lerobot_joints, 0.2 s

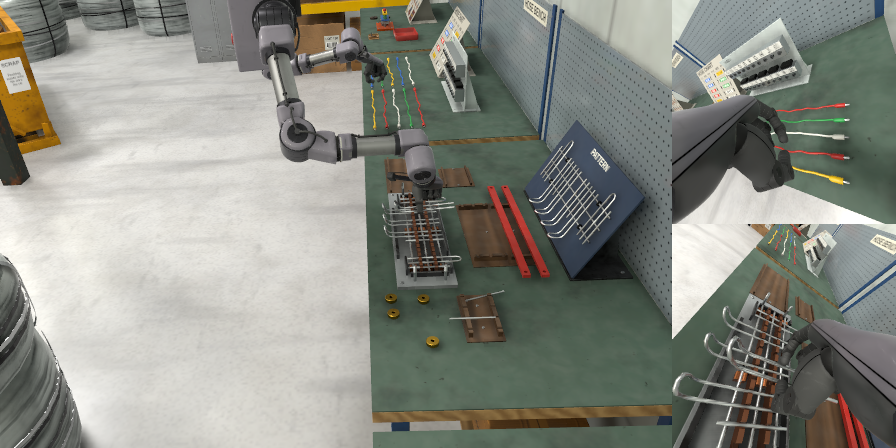R joints -2 47 89 82 -74 -73, 399 -453 100, 0 0 -100, 41 91 0, 11, tips 15 26 109, 22 61 110, 5 45 63, -12 43 56, -28 40 51. L joints -11 34 119 8 -77 46, 420 439 192, 0 0 -100, -86 -50 0, 2, tips 15 -34 108, 22 -59 109, 5 -43 74, -11 -40 66, -27 -38 60. Torso joints 637. Base. Camera 47 -1864 955, 6 85 -52, 99 -11 -7
{"right_j1.pos": -1.6, "right_j2.pos": 47.1, "right_j3.pos": 88.8, "right_j4.pos": 82.1, "right_j5.pos": -74.1, "right_j6.pos": -72.7, "right_grip.pos": 12, "right_thumb_x.pos": 14.9, "right_thumb_y.pos": 26.5, "right_thumb_z.pos": 109.1, "right_index_x.pos": 22.2, "right_index_y.pos": 61.3, "right_index_z.pos": 110.2, "right_middle_x.pos": 5.0, "right_middle_y.pos": 44.5, "right_middle_z.pos": 63.0, "right_ring_x.pos": -11.8, "right_ring_y.pos": 42.9, "right_ring_z.pos": 55.8, "right_little_x.pos": -27.7, "right_little_y.pos": 40.1, "right_little_z.pos": 50.8, "left_j1.pos": -11.3, "left_j2.pos": 34.0, "left_j3.pos": 119.5, "left_j4.pos": 7.9, "left_j5.pos": -77.3, "left_j6.pos": 46.4, "left_grip.pos": 2, "left_thumb_x.pos": 15.1, "left_thumb_y.pos": -34.3, "left_thumb_z.pos": 108.0, "left_index_x.pos": 21.9, "left_index_y.pos": -58.8, "left_index_z.pos": 109.2, "left_middle_x.pos": 5.0, "left_middle_y.pos": -43.2, "left_middle_z.pos": 74.0, "left_ring_x.pos": -11.3, "left_ring_y.pos": -40.1, "left_ring_z.pos": 65.7, "left_little_x.pos": -27.0, "left_little_y.pos": -37.6, "left_little_z.pos": 59.5, "t1.pos": 637.3, "forward.pos": 0.0, "left.pos": 0.0, "turn_left.pos": 0.0}

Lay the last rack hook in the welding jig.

{"right_j1.pos": -3.1, "right_j2.pos": 53.2, "right_j3.pos": 81.2, "right_j4.pos": 91.4, "right_j5.pos": -75.3, "right_j6.pos": -84.1, "right_grip.pos": 0, "right_thumb_x.pos": 17.4, "right_thumb_y.pos": 38.6, "right_thumb_z.pos": 104.0, "right_index_x.pos": 21.2, "right_index_y.pos": 51.2, "right_index_z.pos": 105.1, "right_middle_x.pos": 5.0, "right_middle_y.pos": 44.6, "right_middle_z.pos": 63.7, "right_ring_x.pos": -11.8, "right_ring_y.pos": 42.9, "right_ring_z.pos": 55.8, "right_little_x.pos": -27.7, "right_little_y.pos": 40.2, "right_little_z.pos": 50.7, "left_j1.pos": -11.2, "left_j2.pos": 33.9, "left_j3.pos": 119.4, "left_j4.pos": 7.7, "left_j5.pos": -77.3, "left_j6.pos": 46.4, "left_grip.pos": 2, "left_thumb_x.pos": 15.2, "left_thumb_y.pos": -33.5, "left_thumb_z.pos": 108.0, "left_index_x.pos": 21.6, "left_index_y.pos": -58.9, "left_index_z.pos": 109.1, "left_middle_x.pos": 5.0, "left_middle_y.pos": -43.3, "left_middle_z.pos": 73.6, "left_ring_x.pos": -11.5, "left_ring_y.pos": -40.5, "left_ring_z.pos": 65.3, "left_little_x.pos": -27.0, "left_little_y.pos": -37.5, "left_little_z.pos": 59.6, "t1.pos": 637.4, "forward.pos": 0.0, "left.pos": 0.2, "turn_left.pos": 0.0}
